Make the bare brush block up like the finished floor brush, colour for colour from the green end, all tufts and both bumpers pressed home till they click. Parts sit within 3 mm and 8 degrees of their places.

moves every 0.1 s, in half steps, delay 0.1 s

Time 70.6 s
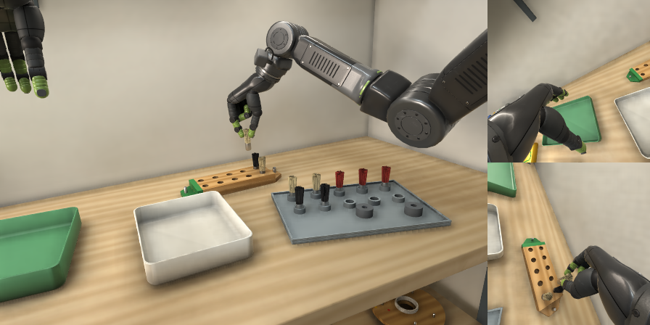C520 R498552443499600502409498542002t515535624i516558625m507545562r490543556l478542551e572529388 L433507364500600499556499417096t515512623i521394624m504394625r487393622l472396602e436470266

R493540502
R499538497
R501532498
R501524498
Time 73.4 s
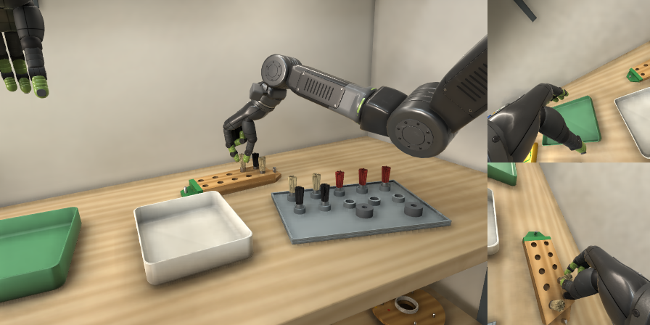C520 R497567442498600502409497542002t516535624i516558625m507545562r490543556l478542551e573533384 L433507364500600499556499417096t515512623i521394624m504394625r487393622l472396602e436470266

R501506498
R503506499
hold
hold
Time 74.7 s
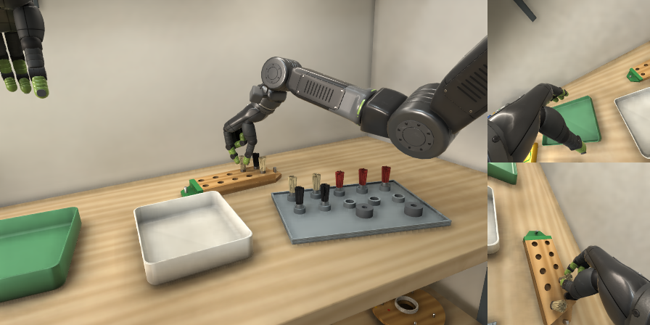C520 R497568442498600502409498542002t516535624i516558625m507545562r490543556l478542551e573533384 L433507364500600499556499417096t515512623i521394624m504394625r487393622l472396602e436470266

hold
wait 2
R501498498
R501500498t502525489i505474487
Rt500509497i501491497
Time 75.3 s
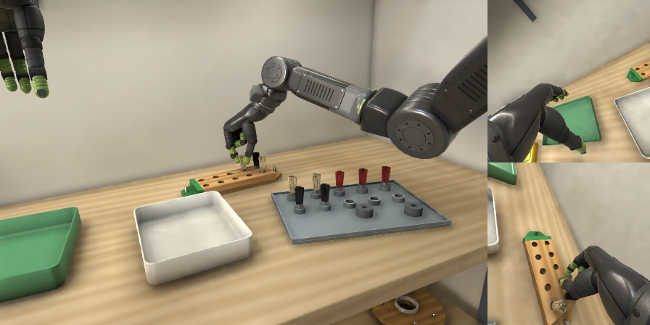C520 R497568442498600503409497542002t516535624i516558625m507545562r490543556l478542551e573533384 L433507364500600499556499417096t515512623i521394624m504394625r487393622l472396602e436470266

Rt500499500i500501500
Ri500501500
Rt500499500i500502500
Rt500499500i500502500
Rt500495500i500505500m500500502r500499501l500499501
Rt500492500i500507500r500499502
Rt499494500i499505500m500499507r500498506l500499504
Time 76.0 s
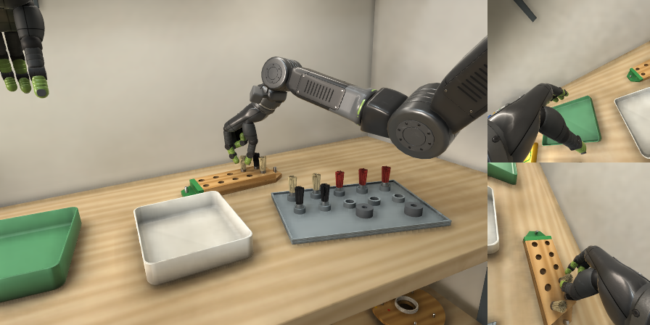C520 R497568442498600503409497542010t516530625i516564626m507545563r490543556l478541551e573533384 L433507364500600499556499417096t515512623i521394624m504394625r487393622l472396602e436470266

Rm500497506r500499504l500499504
Rm500499507r500499507l501499506
Rt500501500m499500505r500499505
Rr500499503l501499504
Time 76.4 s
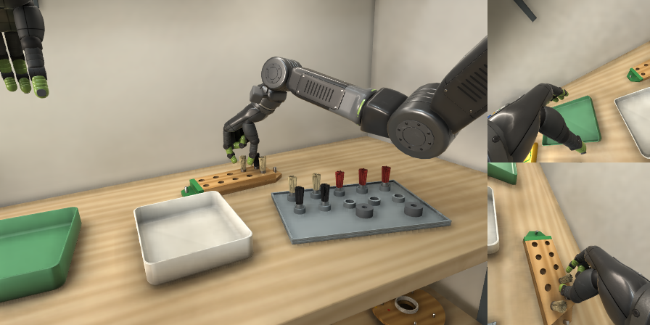C520 R497568442498600502409497542016t515525625i515568626m507543571r490541563l479539557e573533384 L433507364500600499556499417096t515512623i521394624m504394625r487393622l472396602e436470266

Rr500500502l500500502
Rm500500501l500500501
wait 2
R501494498
R501488498
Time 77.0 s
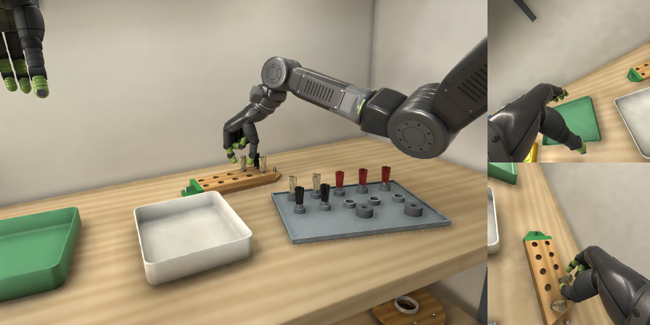C520 R497568442498600502409497542015t515526625i515568626m506543574r490540566l479539560e573533384 L433507364500600499556499417096t515512623i521394624m504394625r487393622l472396602e436470266

R501478498
R503470499
R503460497500502500500
R506452496500504500500
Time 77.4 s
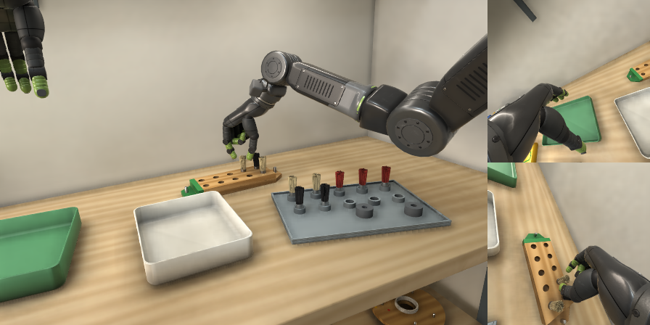C520 R497563442498600503410497543015t515526625i515568626m506543574r490540566l479539560e573532385 L433507364500600499556499417096t515512623i521394624m504394625r487393622l472396602e436470266

R517450487500510500500
R530456478500514500500
R548472467498518499500
R563484462498522499500e542534474
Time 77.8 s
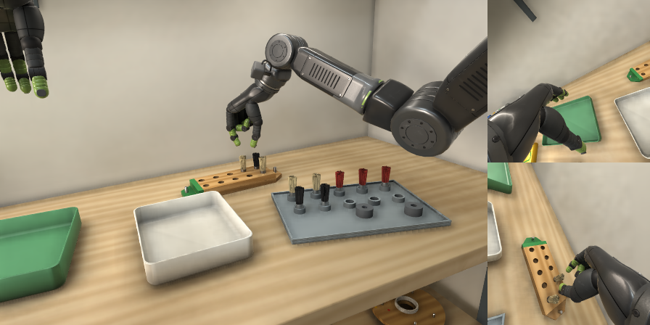C520 R501555439498600503414497550015t515526625i515568626m506543574r490540566l479539560e577534384 L433507364500600499556499417096t515512623i521394624m504394625r487393622l472396602e436470266

R573494456498524499500
R577498451500526500500
R577498450501526498500
R577498450499526497500
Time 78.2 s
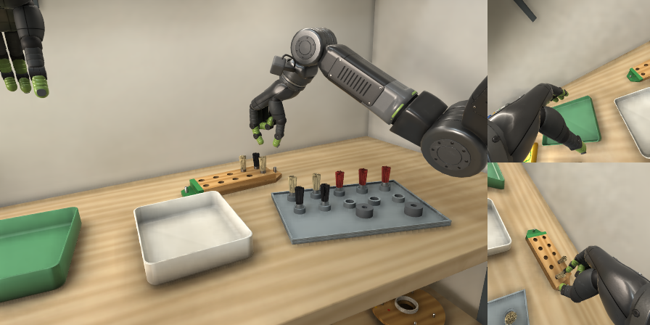C520 R515554430499600503423497564015t515526625i515568626m506543574r490541566l479539560e588542377 L433507364500600499556499417096t515512623i521394624m504394625r487393622l472396602e436470266

R579498452499526497500
R579498452498526499500
R577500451500526500500
R572500452500526500500
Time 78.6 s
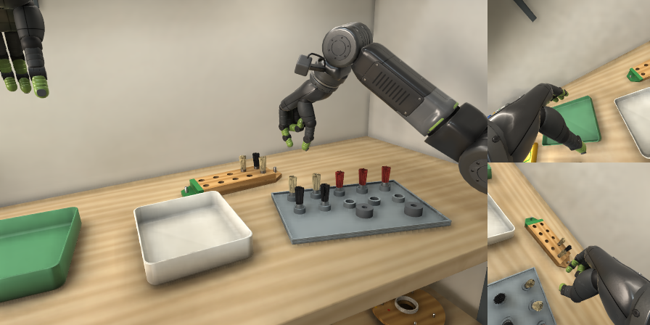C520 R530554421499600503436497577015t515526625i515568626m506543574r490541566l479539560e599547368 L433507364500600499556499417096t515512623i521394624m504394625r487393622l472396602e436470266

R570502453499524497500
R567506457499522497500
R556522464499516497500
R543536472498512499500
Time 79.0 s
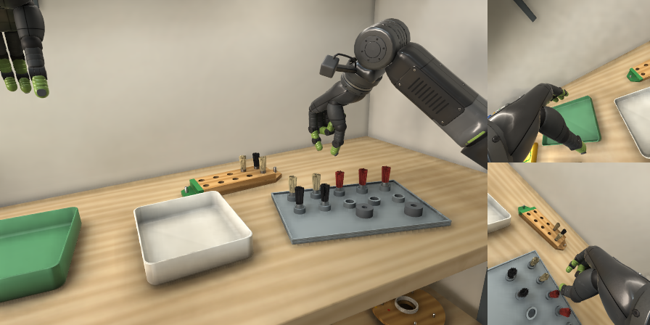C520 R542556413500600503448498585015t515526625i515568626m506543574r490540566l479539560e608550359 L433507364500600499556499417096t515512623i521394624m504394625r487393622l472396602e436470267

R525548483
R509548492
R501542496
R501532498
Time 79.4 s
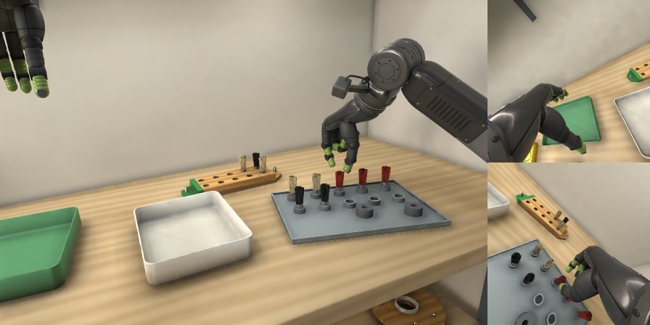C520 R545565410500600502450498587015t515526625i515568626m506543574r490540566l479539560e613552351 L433507364500600499556499417096t515512623i521394624m504394625r487393622l472396602e436470267

R501520498
R501512498
R501504498
hold
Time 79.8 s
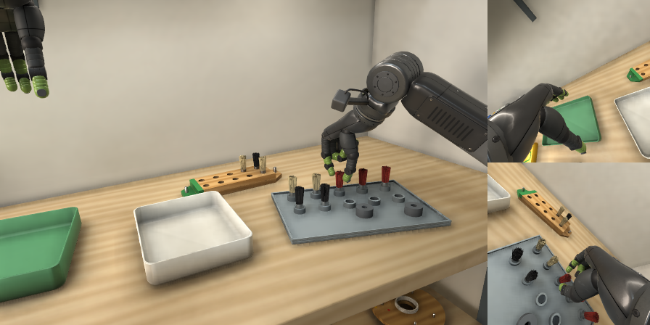C520 R545568410500600502450498587015t515526625i515568626m506543574r490540566l479539560e614552350 L433507364500600499556499417096t515512623i521394624m504394625r487393622l472396602e436470267

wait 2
Rt500505500i500494500
hold
Rt500505500i501494500
Rt500505500i501494500
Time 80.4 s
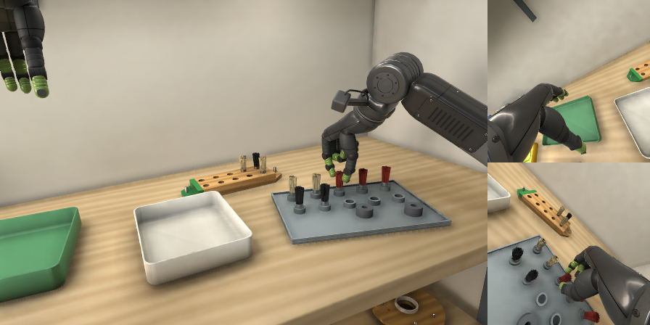C520 R545568410500600502450498587008t515530625i515563626m506543574r490540566l479539560e614552350 L433507364500600499556499417096t515512623i521394624m504394625r487393622l472396602e436470267

Rt500505500i501494500
Rt500501499i500498499
Rt501511496i502488495m500500499r500500499l500500499
Rt502523491i504478490m500500497r500500497l500500497
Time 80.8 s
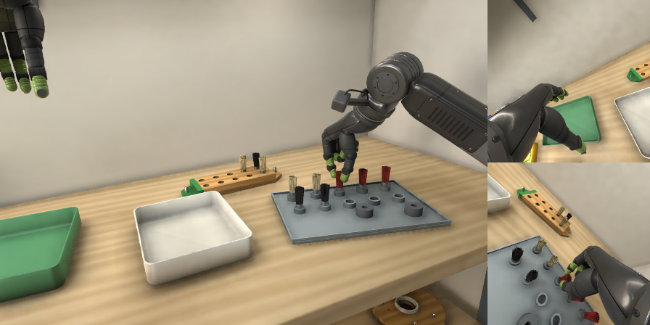C520 R545568410500600502450498587005t515532625i516560626m506543574r490540566l479539559e614552350 L433507364500600499556499417096t515512623i521394624m504394625r487393622l472396602e436470267

Rt503531486i505471485l501500497
Ri504471485m500500497r500500497
Rt506529487i502470485m500500497r500500497l501501498
Ri504470484m500500497l500500498
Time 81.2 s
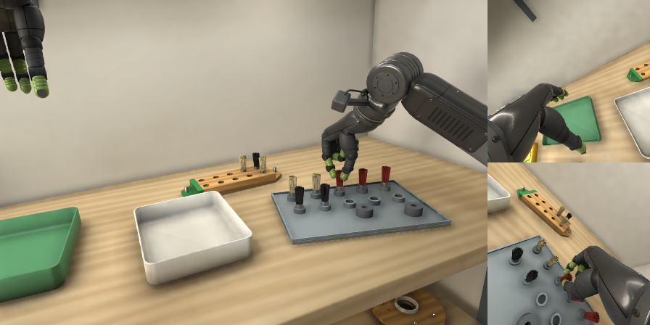C520 R545568410500600502450498587000t512535623i517558625m506543570r490540563l479539556e614552350 L433507364500600499556499417096t515512623i521394624m504394625r487393622l472396602e436470267

Rt508530486i506469484m500500497r500500497l500500498
Rt508531485m500500497l500500498
Rt507532485m500500497r500501497l500501498
R501498498m500500497l500501498
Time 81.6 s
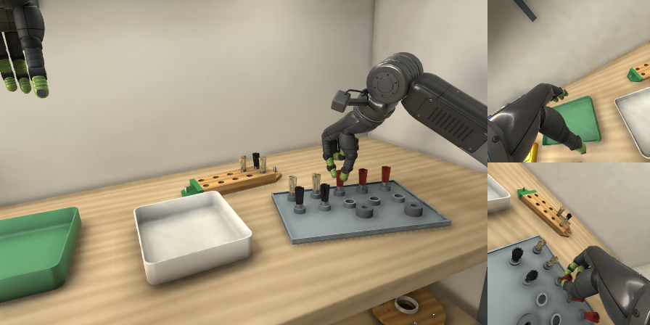C520 R545568410500600502450498587001t515535624i516558625m506543566r490540559l479540554e614552350 L433507364500600499556499417096t515512623i521394624m504394625r487393622l472396602e436470267

R501496498r500501498l500501498
R501490498m500501498r499501498
R501480498
R501472498
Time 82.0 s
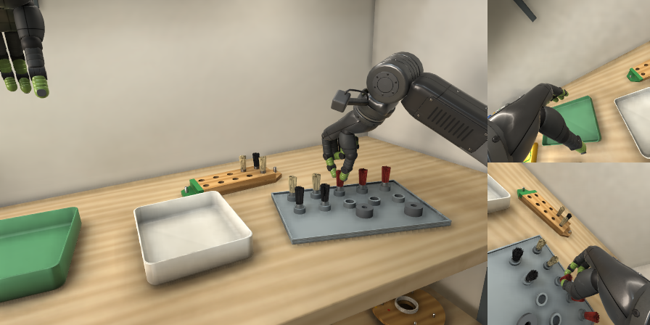C520 R545567410500600502450498587002t515535624i516558625m506544564r490542557l479541551e613552350 L433507364500600499556499417096t515512623i521394624m504394625r487393622l472396602e436470267

R500462500
R498454499
R497444501500496500500
R493438502500490500500
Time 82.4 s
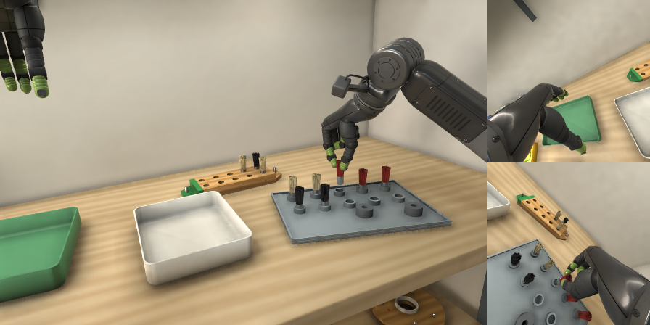C520 R545560410500600502450498587002t515535624i516558625m506544563r490542556l479541551e611551355 L433507364500600499556499417096t515512623i521394624m504394625r487393622l472396602e436470267

R480442510500484500500
R460454519500480500500
R442472529500476500500
R430486534500474500500
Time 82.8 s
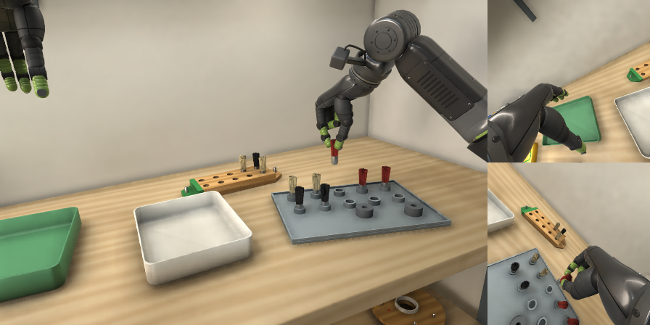C520 R540550413500600502441498581002t515535624i516558625m506544563r490542556l479541551e605548366 L433507364500600499556499417096t515512623i521394624m504394625r487393622l472396602e436470267

R422492538500472500500
R421494537502472501500
R420494539501472503500e441478538
R420496539501472503500
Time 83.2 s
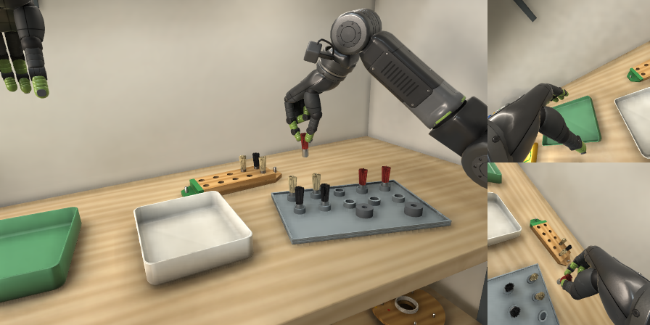C520 R526549421500600502427499568002t515535624i516558625m506544563r490542556l479541551e595543375 L433507364500600499556499417096t515512623i521394624m504394625r487393622l472396602e436470266

R422496540501472503500
R423498536502472501500
R426502535502474501500
R430506534501476503500
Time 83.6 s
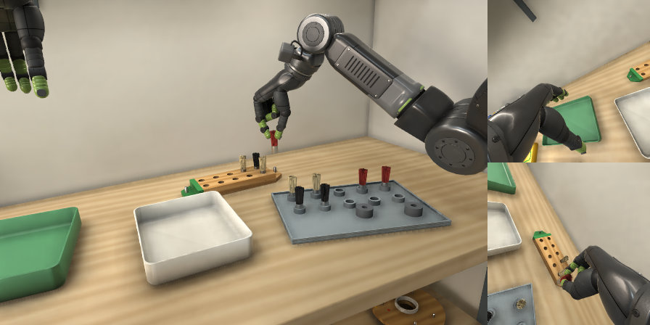C520 R511549429500600502415499553002t515535624i516558625m506544563r490542556l479541551e583537382 L433507364500600499556499417096t515512623i521394624m504394625r487393622l472396602e436469266

R443520528501482503500
R458534518501488503500t507532485m500501499r500501499l500501500
R475546506
R491546503500498500500
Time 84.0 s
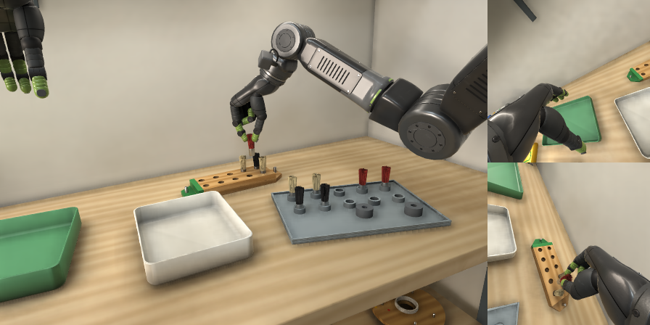C520 R501554434499600502410498543002t516535624i516558625m506545563r490542556l478542551e577534384 L433507364500600499556499417096t515512623i521394624m504394625r487393622l472396602e436469266

R500542500
R500532500
R501522498501500503500
R501512498t502531485
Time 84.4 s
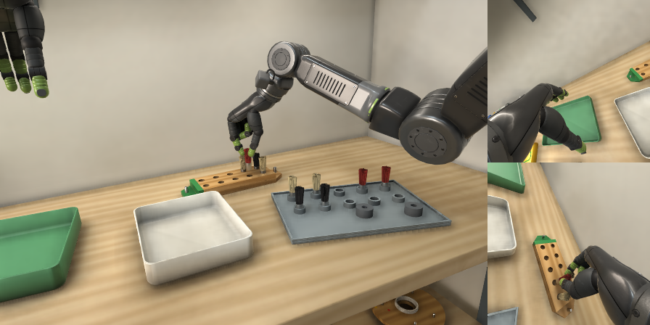C520 R500562435499600502410499543002t519535624i516558625m506545562r490543556l478542551e578536382 L433507364500600499556499417096t515512623i521394624m504394625r487393622l472396602e436469266

hold
R501500498
hold
hold
R503498497
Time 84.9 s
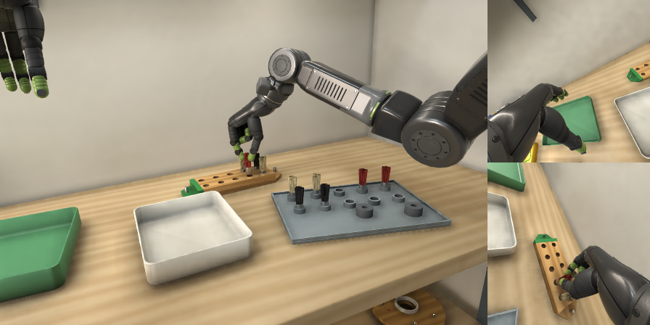C520 R500563435498600502410498543002t519535624i516558625m506545562r490543556l478542551e578537382 L433507364500600499556499417096t515512623i521394624m504394625r487393622l472396602e436469266

R504498495t500531485i506469483
hold
hold
R503500497
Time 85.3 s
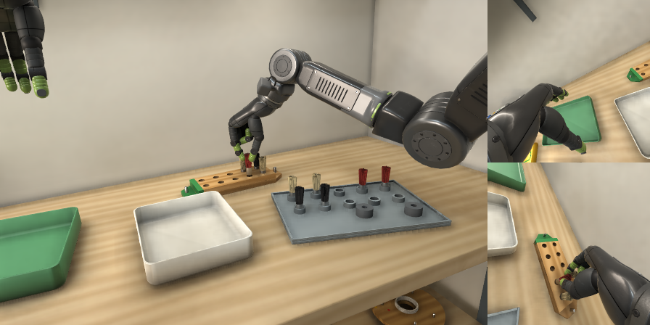C520 R500563434498600502410497543002t517535624i517558625m506545562r490543556l478542551e579537381 L433507364500600499556499417096t515512623i521394624m504394625r487393622l472396602e436469266

R503504497
R503506499
R501506498
R501506498
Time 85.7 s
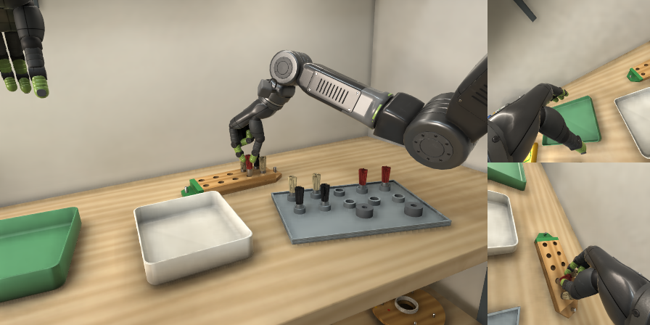C520 R500564434498600502410497543002t516535624i517558625m506545562r490543556l478542551e579537381 L433507364500600499556499417096t515512623i521394624m504394625r487393622l472396602e436469266

R501506498
R501506498
R501506498
R501508498
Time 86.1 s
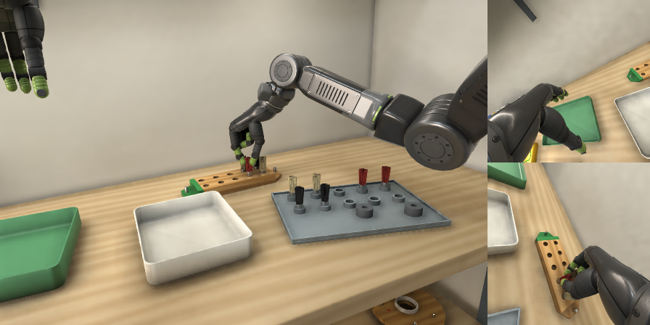C520 R500566434498600502410497543002t516535624i517558625m506545562r490543556l478542551e579538381 L433507364500600499556499417096t515512623i521394624m504394625r487393622l472396602e436469266

R501508498
R501506498
hold
hold
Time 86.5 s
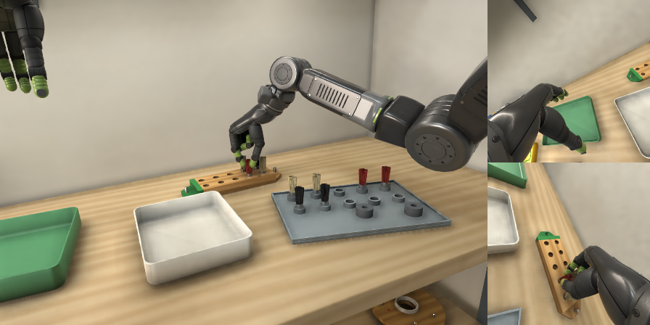C520 R500567434498600502410497543002t516535624i517558625m506545562r490543556l478542551e579538380 L433507364500600499556499417096t515512623i521394624m504394625r487393622l472396602e436469266

hold
R502500501
R502498501
R502496501
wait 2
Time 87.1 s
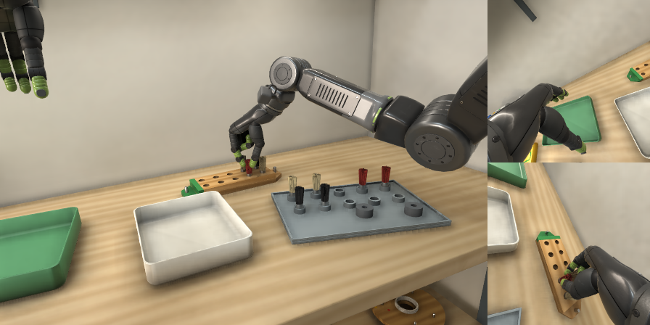C520 R500567434498600502410498543002t516535624i517558625m506545562r490543556l478542551e579538380 L433507364500600499556499417096t515512623i521394624m504394625r487393622l472396602e436470266

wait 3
R501496498
hold
hold
R501494498
R501492498
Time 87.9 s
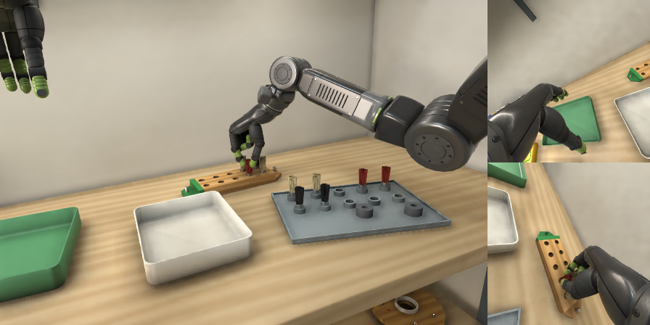C520 R500567434498600502410497543002t516535624i517558625m506545562r490543556l478542551e579538380 L433507364500600499556499417096t515512623i521394624m504394625r487393622l472396602e436469266

hold
hold
R501494496
hold
